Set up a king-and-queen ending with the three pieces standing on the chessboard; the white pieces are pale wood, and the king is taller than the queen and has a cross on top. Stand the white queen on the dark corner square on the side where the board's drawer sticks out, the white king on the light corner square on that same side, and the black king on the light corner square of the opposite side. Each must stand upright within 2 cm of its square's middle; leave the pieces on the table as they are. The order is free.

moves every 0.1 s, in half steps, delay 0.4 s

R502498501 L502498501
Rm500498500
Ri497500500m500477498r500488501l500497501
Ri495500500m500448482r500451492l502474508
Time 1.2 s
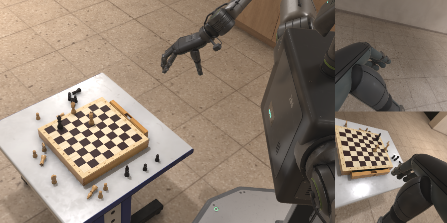C544 R538760571500600500400500504114t518487647i525624648m505625649r485625645l467623622e622663617 L493759319451563560571489570114t518513647i525376648m505376649r485375645l467377622e618709277

Ri494500499m502435454r502430465l507437495
Rm503452449r503439437l509428462
Rm502479463r503471444l505453445
Ri499504499m501495485l502486454
Rm500498492
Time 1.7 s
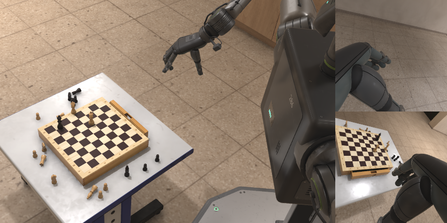C544 R538760571500600500400500504100t518487647i521623648m504586640r485593643l468607628e622663617 L493759319451563560571489570114t518513647i525376648m505376649r485375645l467377622e618709277

Ri499500500m500500494r500500497l501500495
R491502501499504502500t500503501i500494501l501500498
R477508501494508504500t500507501i500490501
R464514501492512506500t500510501i500490500
R451518501489514507500t500511500i500490499
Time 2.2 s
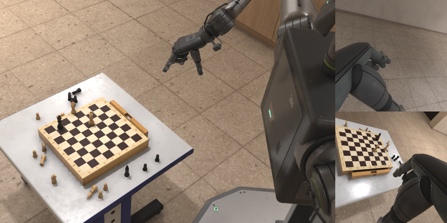C544 R538760571500600500400500504082t518487647i518623648m507551591r488548580l474546572e622663617 L493759319451563560571489570114t518513647i525376648m505376649r485375645l467377622e618709277

R439522501487518508500t500511500i500490500
R429526499484520510500t500511500i500490500
R418530498484524511500t500511500i500489500
R408536497481528513500t500511500i500489500
R398540498479532514500t500511500i500489500
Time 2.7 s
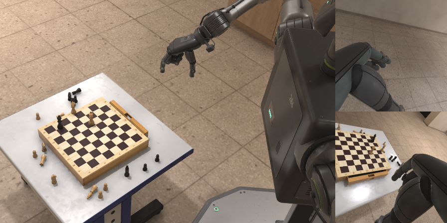C544 R532763571497600495401497511063t518499648i518608649m507552588r488548579l475546571e628682617 L493759319451563560571489570114t518513647i525376648m505376649r485375645l467377622e618709277

R389544499478536516500t500510500i500489500
R382544499475538517500t500510500i500489500
R378546500475538519500t500510500i500495500
R378546500475540519500t500509500i500496500
R378548500477540518500t500500499m500500499r500500499l500500499
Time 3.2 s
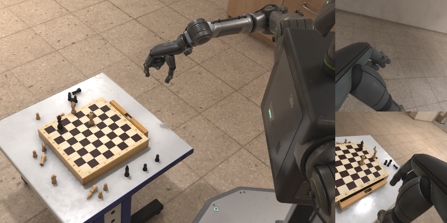C544 R512770570487598483405493531038t518516648i518591649m507552588r488548579l475546571e625721608 L493759319451563560571489570114t518513647i525376648m505376649r485375645l467377622e618709277

R378548500477540518500t500499500i500499500m501500500r501500500
R378548500477540518500t500501500i500499500m500500501r500500501
R380548500475540519500t500502500i500499500m500501500r500501500
R380548500475540519500i500498500m500500498r500500498l500500499
R382546501477540518500t500502500i500499500m499500500r499500500l500500501
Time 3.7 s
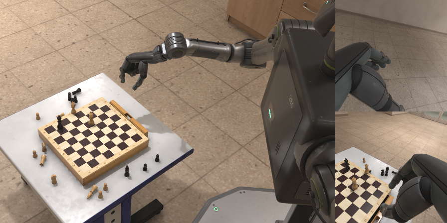C544 R485780569470591471418491557024t518526648i518583649m507552588r488548578l475546571e608750589 L493759319451563560571489570114t518513647i525376648m505376649r485375645l467377622e618709277

R386544500478538516500i500499500m500499500r500500499l501500500
R399540500480534515500t499500500i499500500m500500502r500500501l501500501
R417532502485528514500t500501500i500499500m500500501
R442522502490522511500i499500500
R469512504t500501500
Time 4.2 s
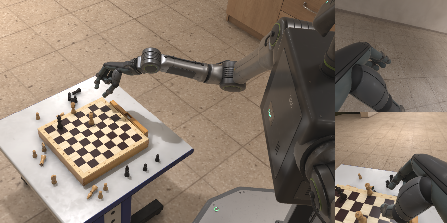C544 R459790568451580465438496578021t518528648i519582649m507552587r488548578l474546570e589763571 L493759319451563560571489570114t518513647i525376648m505376649r485375645l467377622e618708277

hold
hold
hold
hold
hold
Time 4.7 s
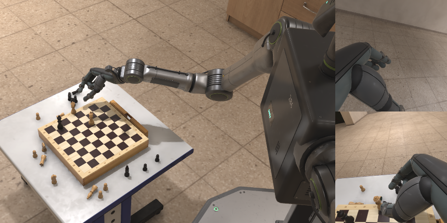C544 R444795568440573467451500587020t518529648i518582649m507551588r488548578l475546571e575766560 L493759319451563560571489570114t518513647i525376648m505376649r485375645l467377622e618708277

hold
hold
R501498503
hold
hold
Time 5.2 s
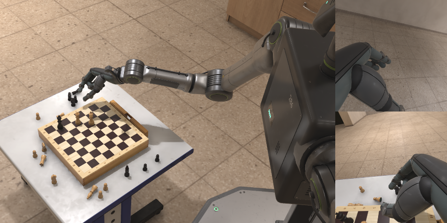C544 R443795568439572467452500588020t518529648i518582649m507551588r488548578l475546571e575766559 L493759319451563560571489570114t518513647i525376648m505376649r485375645l467377622e618708277

R515498492500504500500
R530498478500508500500
R551498460497514501500
R566500446497520501500
R578500437499524502500
R580500436499524502500
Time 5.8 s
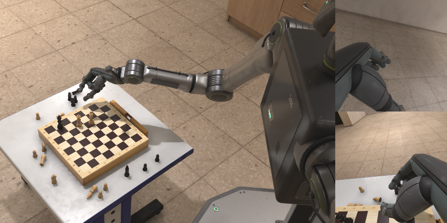C544 R444795568439573468453499588020t518529648i518582649m507551588r488548578l475546571e575766559 L493759319451563560571489570114t518513647i525376648m505376649r485375645l467377622e618708277

R571500446499520502500
R557500456499516502500
R534500473
R517500487
hold
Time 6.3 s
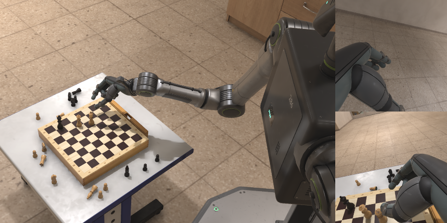C544 R459795556434572477466500594020t518529648i518582649m507551588r488548578l475546571e586775547 L493759319451563560571489570114t518513647i525376648m505376649r485375645l467377622e618708277

hold
hold
hold
hold
R500500500
hold
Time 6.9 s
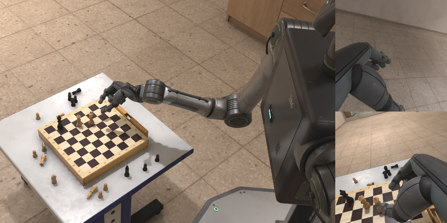C544 R464795552433571480472500596020t518529648i518582649m507551588r488548578l475546571e592778539 L493759319451563560571489570114t518513647i525376648m505376649r485375645l467377622e618708277

R501500498
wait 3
R482518496
R465538492
R453550489
R453548489
R465538491
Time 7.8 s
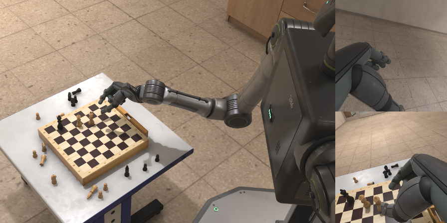C544 R464795552433571480472500596020t518529648i518582649m507551588r488548578l475546571e592778538 L493759319451563560571489570114t518513647i525376648m505376649r485375645l467377622e618708277

R475526492
R487514496
hold
hold
hold
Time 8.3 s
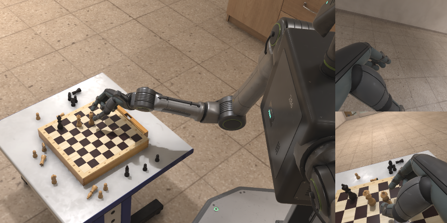C544 R456804549433571480471500596020t518529648i518582649m507551588r488548578l475546571e585778534 L493759319451563560571489570114t518513647i525376648m505376649r485375645l467377622e618708277

R501498503t500501500i500498500
Rt500505500i500495500
hold
Rt500504500i500494500
Rt500504500i500494500
Rt500504500i501494500
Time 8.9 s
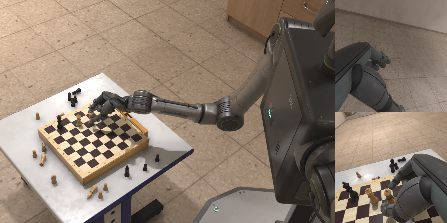C544 R454806549433571480472500596019t518529648i518582649m507551588r488548578l475546571e584778533 L493759319451563560571489570114t518513647i525376648m505376649r485375645l467377622e618708277

Rt500504500i501494500
Rt500504500i501494500
Rt500504500i500494500
Rt499504500i500494500
Rt499504500i500494500
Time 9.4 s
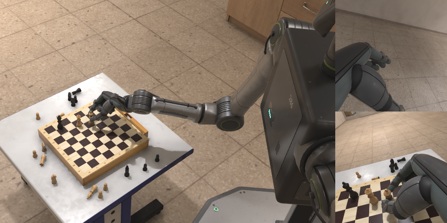C544 R454806549433571480472500596008t518536648i519573650m507551588r488548578l475546571e584778533 L493759319451563560571489570114t518513647i525376648m505376649r485375645l467377622e618708277

Rt500502500i501497499m500500499r500500499l500500499
R502498501m500500498r500500498
R502492501m500500497l500500498
R502482501t500502499i500498499r500500498
R501468504
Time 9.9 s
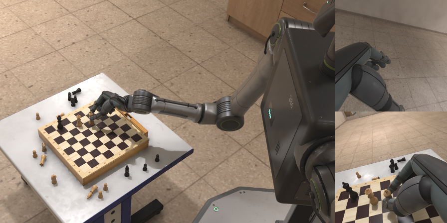C544 R454806549433571480472499596002t518540648i519567651m507552588r488548578l475546571e584778533 L493759319451563560571489570114t518513647i525376648m505376649r485375645l467377622e618708277

R502462507
R502470507
hold
hold
hold
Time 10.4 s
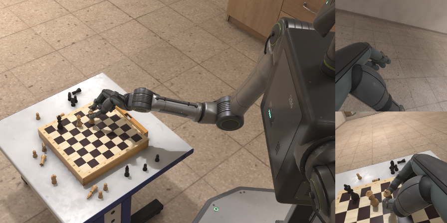C544 R454803549433571481472499596002t518539648i519567650m507552586r488548576l475546569e584778534 L493759319451563560571489570114t518513647i525376648m505376649r485375645l467377622e618708277

hold
R506494525
R511492554499502502500
R518492586499504502500
R522494604500506500500
R524500611500506500500
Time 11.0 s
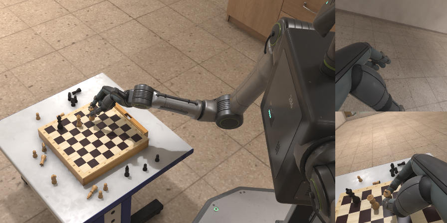C544 R454800550433571480472500596002t518539648i519567650m507552586r488548576l475546569e583777535 L493759319451563560571489570114t518513647i525376648m505376649r485375645l467377622e618708277

R524510607500506500500
R519526582
R511536554500504500500
R508536528
R504526514
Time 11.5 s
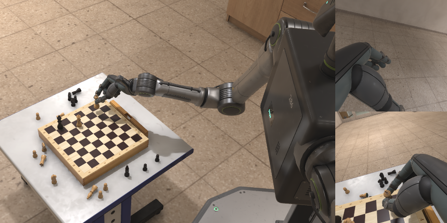C544 R458799569432571482475500597002t518539648i519567650m507552586r488548576l475546569e586774549 L493759319451563560571489570114t518513647i525376648m505376649r485375645l467377622e618708277

R503514505
hold
hold
hold
Rt500501500i500499500
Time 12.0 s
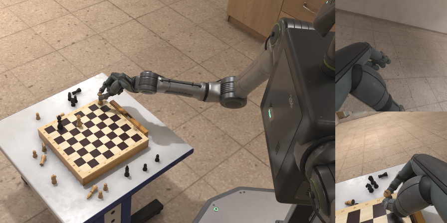C544 R460806578432571484477500597002t518539648i519567650m507552586r488548576l475546569e589771556 L493759319451563560571489570114t518513647i525376648m505376649r485375645l467377622e618708277

Rt499500500i500499500
Rt500499500i500501500
Rt500499500
Rt500499500i500502500
Rt500498500
Rt500495500i499506500
Rt500492500i499510500m500500501r500500501l500500501
Rt500490500i499513500m500500502r500500502l500500502
Rt500493500m500500502
Rt500498500m500500502
Rr500500501
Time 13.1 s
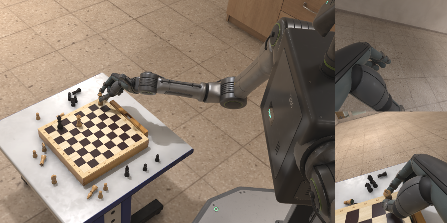C544 R460806578432571484477500597006t518536648i519569650m507552585r488548576l475546569e589772556 L493759319451563560571489570114t518513647i525376648m505376649r485375645l467377622e618708277

hold
Rt500501500
R500490500
R500474500
R498456487
R492444466500498500500
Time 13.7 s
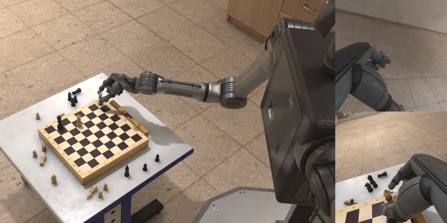C544 R460806578432571484477500597021t518529648i518582650m507552588r488548578l474546571e589772556 L493759319451563560571489570114t518513647i525376648m505376649r485375645l467377622e618708277

R485448436500494500500
R476462412499492497500
R471480396499490496500
R470490393501490496500
R475496403501490498500
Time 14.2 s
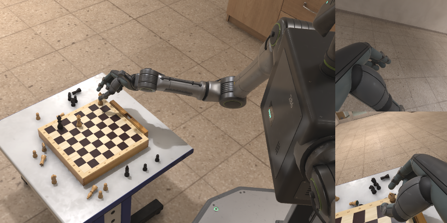C544 R459799575432571484476499597020t518529648i518582650m507552588r488548579l474546571e588771556 L493759319451563560571489570114t518513647i525376648m505376649r485375645l467377622e618708277

R480496420501492498500
R487498445
R493498470
hold
hold
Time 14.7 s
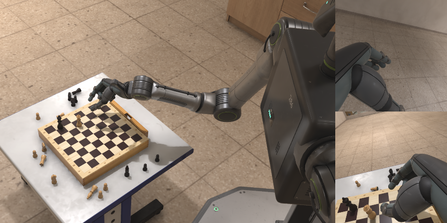C544 R454796554434573480470499595020t518529648i518582650m507552588r488548579l474546571e582775542 L493759319451563560571489570114t518513647i525376648m505376649r485375645l467377622e618708277

hold
R483518494
R466538489
R454550485
R456550486
R466538489
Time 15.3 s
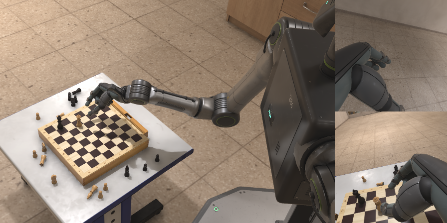C544 R452796548435573479468500595020t518529648i518582650m507552588r488548579l474546571e580776536 L493759319451563560571489570114t518513647i525376648m505376649r485375645l467377622e618708277

R477528492
R489514496
R494506498
hold
hold
